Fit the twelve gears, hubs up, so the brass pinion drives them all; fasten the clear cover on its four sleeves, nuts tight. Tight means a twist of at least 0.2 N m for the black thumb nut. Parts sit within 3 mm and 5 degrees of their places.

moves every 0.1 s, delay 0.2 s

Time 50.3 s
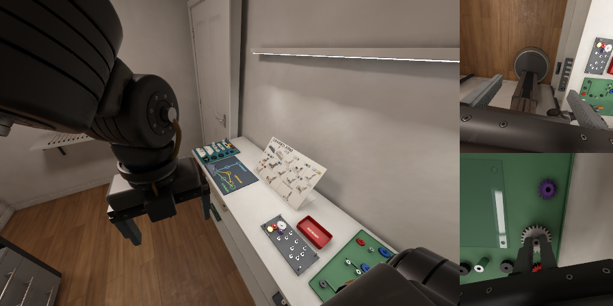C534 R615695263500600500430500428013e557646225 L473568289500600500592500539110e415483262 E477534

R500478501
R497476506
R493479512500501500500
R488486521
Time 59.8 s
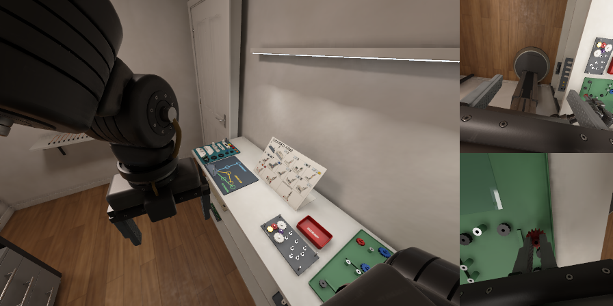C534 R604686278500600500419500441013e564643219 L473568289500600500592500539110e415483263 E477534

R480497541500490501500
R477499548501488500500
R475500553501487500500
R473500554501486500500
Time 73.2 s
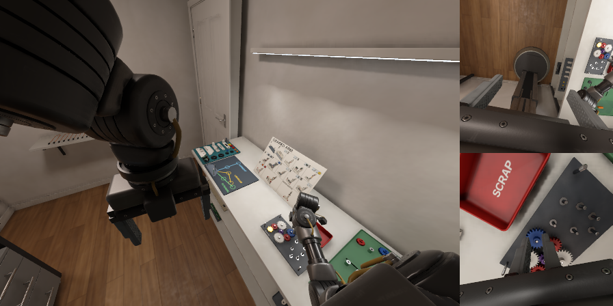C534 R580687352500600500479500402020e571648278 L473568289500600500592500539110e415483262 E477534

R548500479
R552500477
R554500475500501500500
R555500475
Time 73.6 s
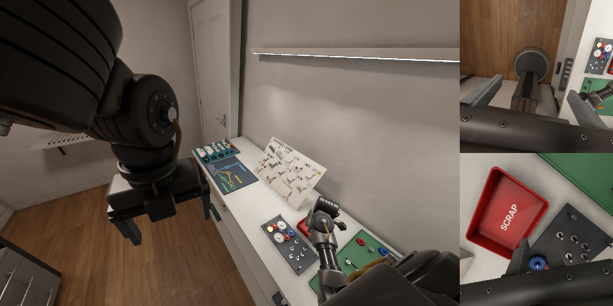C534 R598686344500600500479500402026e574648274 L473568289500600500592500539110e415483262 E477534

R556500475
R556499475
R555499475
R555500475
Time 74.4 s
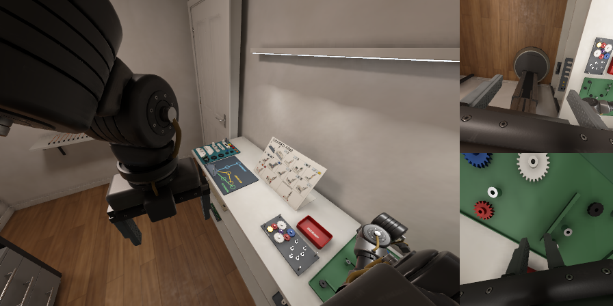C534 R642686324499600501478500402026e585646274 L473568289500600500592500539110e415483262 E477534

R542502481
R532506485
R522509490500500499500
R513509495
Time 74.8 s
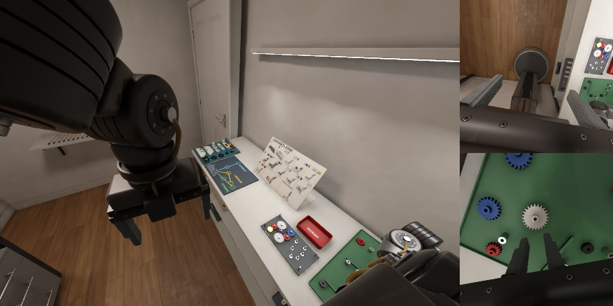C534 R661687316499600500477500403026e595641276 L473568289500600500592500539110e415483262 E477534

R506506498
hold
hold
hold
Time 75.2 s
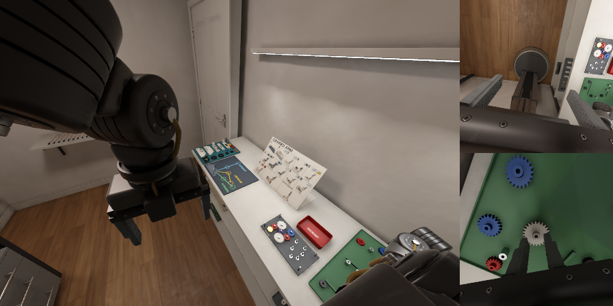C534 R666690314500600500477500403026e598639278 L473568289500600500592500539110e415483262 E477534

R500502500
R500505500
R500510500
R499512500
R499511500
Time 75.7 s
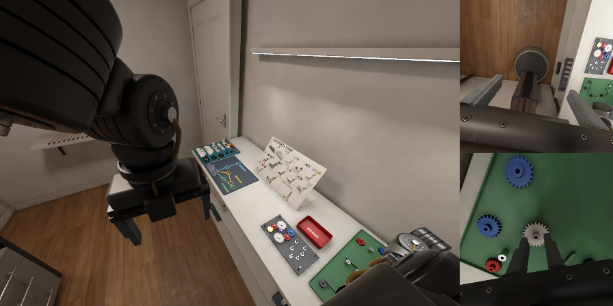C534 R666691314500600500477500403026e598639278 L473568289500600500592500539110e415483262 E477534

R500507500
hold
R500501500
hold
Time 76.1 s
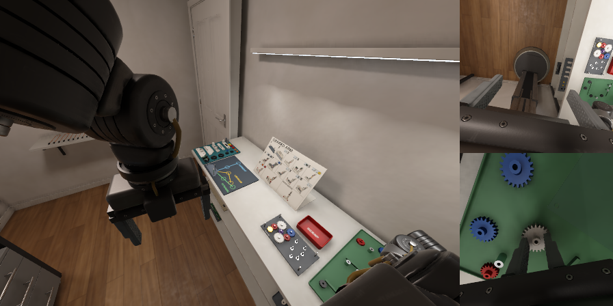C534 R666695314500600500477500403026e597640279 L473568289500600500592500539110e415483262 E477534

R500500500500500500474
hold
hold
hold
hold
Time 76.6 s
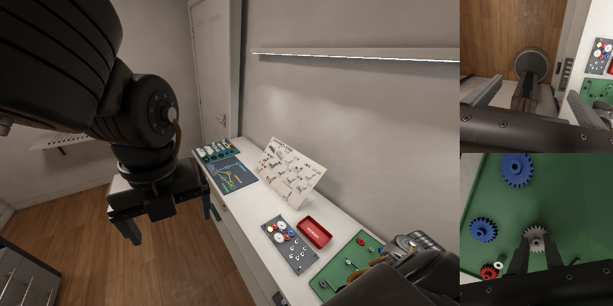C534 R666695314500600500477500403017e597640279 L473568289500600500592500539110e415483262 E477534

hold
R500498500
R500494500
R500488499
R499481499
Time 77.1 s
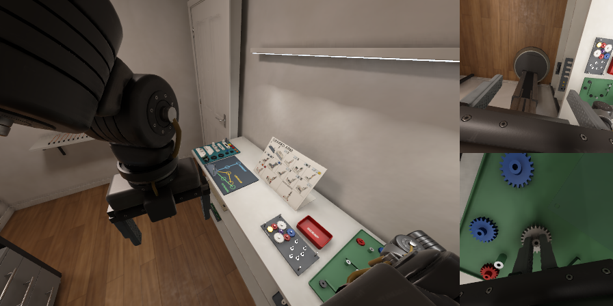C534 R666695314500600500477500403013e597640279 L473568289500600500592500539110e415483262 E477534

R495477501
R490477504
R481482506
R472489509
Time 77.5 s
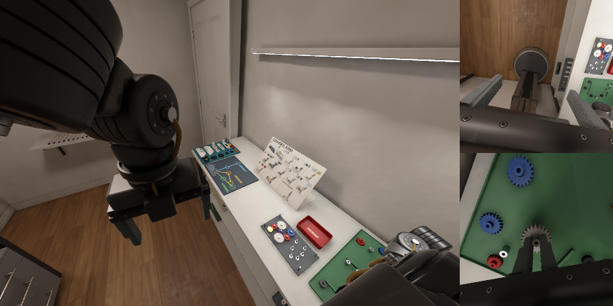C534 R665687314501600500477500403013e598640278 L473568289500600500592500539110e415483262 E477534

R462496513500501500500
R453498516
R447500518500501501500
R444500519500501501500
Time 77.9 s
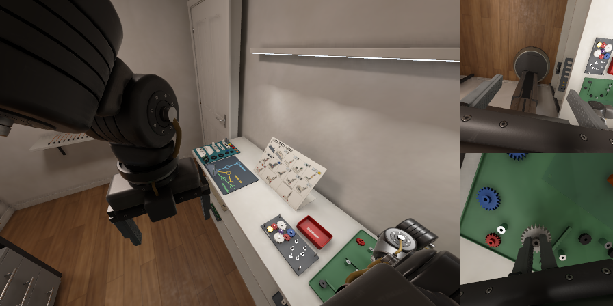C534 R652683319501600500476500403013e593643274 L473568289500600500592500539110e415483262 E477534

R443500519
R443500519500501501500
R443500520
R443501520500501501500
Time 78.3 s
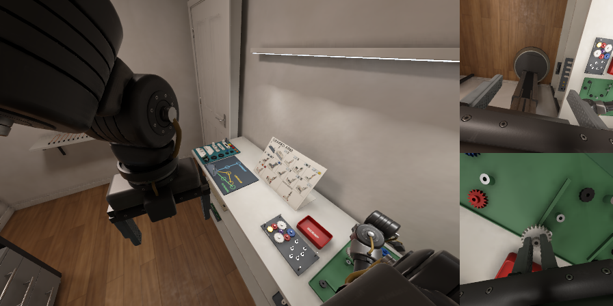C534 R630683326501600500475500403013e584647269 L473568289500600500592500539110e415483262 E477534

R443501519501501500500
R442500519501502500500
R445500519
R448500519500501501500
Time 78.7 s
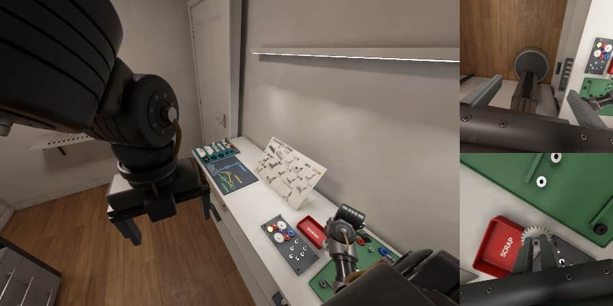C534 R606683334501600500474500404013e579648266 L473568289500600500592500539110e415483262 E477534

R454504516
R463508513
R474511509
R484510506
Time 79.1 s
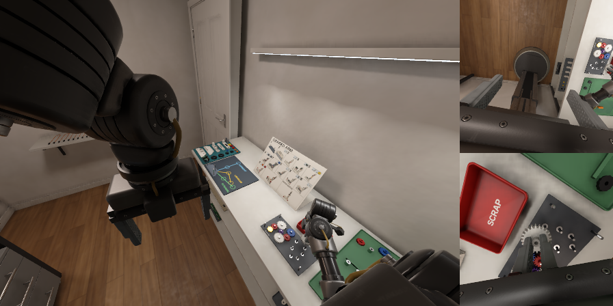C534 R586684341501600500472500404013e575649268 L473568289500600500592500539110e415483262 E477534

R492507503
R497503501500501500500
hold
hold
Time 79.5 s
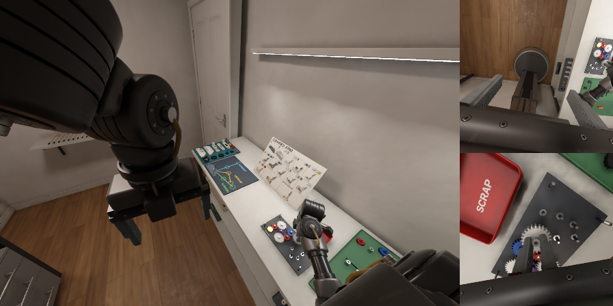C534 R580688343500600500472500404013e572649269 L473568289500600500592500539110e415483262 E477534

R500501500
R500502501
R500503500
R500503500
R500506500
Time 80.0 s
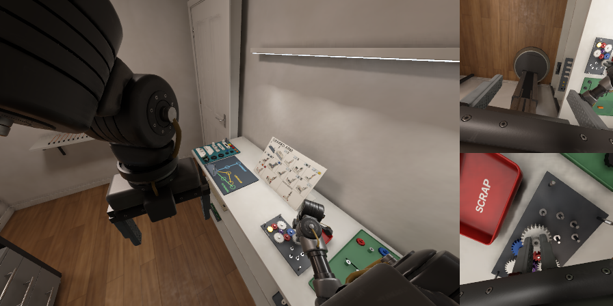C534 R580688343500600500471500404013e572650269 L473568289500600500592500539110e415483262 E477534

R500508500
R500510500
R500509500
R500507500
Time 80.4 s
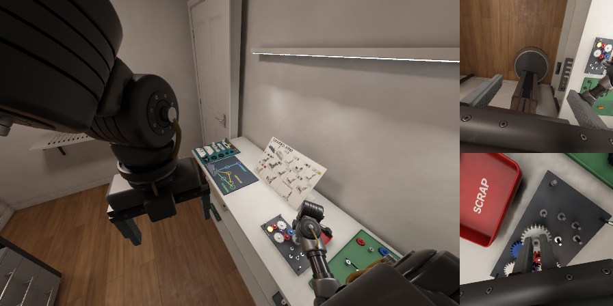C534 R580691343500600500471500404013e571650269 L473568289500600500592500539110e415483262 E477534

R500504500
hold
hold
R500500500500500500510
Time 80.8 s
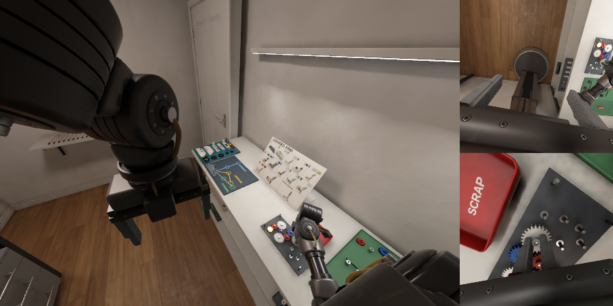C534 R580694343500600500471500404013e569650269 L473568289500600500592500539110e415483262 E477534

R500500500500500500507
hold
hold
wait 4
R500499500
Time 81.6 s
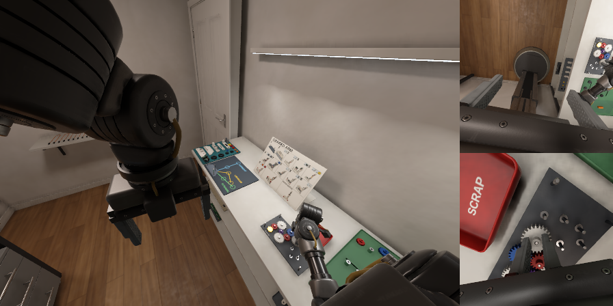C534 R580694343500600500471500404020e569650269 L473568289500600500592500539110e415483262 E477534

R500496500
R501492500
R504486499500499500500
R510483498
R519485497500498500500
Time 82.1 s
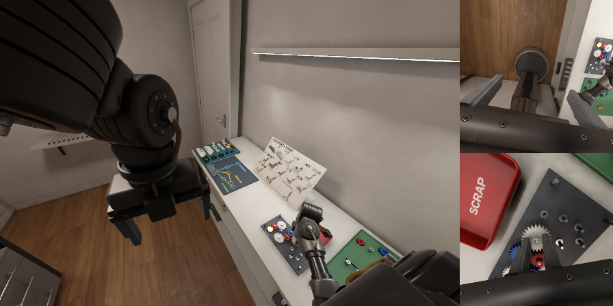C534 R580692343500600500471500404020e570650269 L473568289500600500592500539110e415483262 E477534

R529491496500497500506
R541495496500495500500
R549498495500494500500
R555499493500493500500
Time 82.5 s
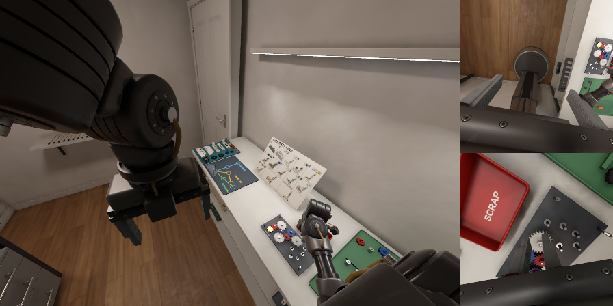C534 R588686342500600500474500403024e573649270 L473568289500600500592500539110e415483262 E477534

R557500493500493500500
R559500493500493500500
R560500493500493499500
R560500493500493499500
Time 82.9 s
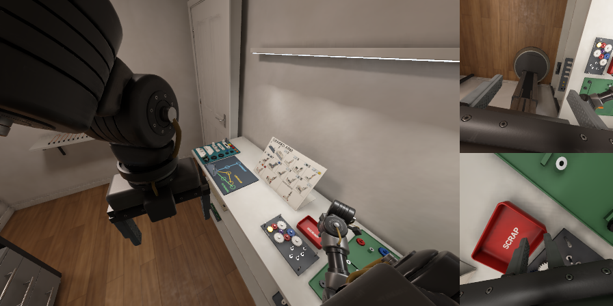C534 R609686340500600500483500401026e577648273 L473568289500600500592500539110e415483262 E477534

R561500492500493499500
R560499493500493499500
R561499493500492499500
R560499493499492499500
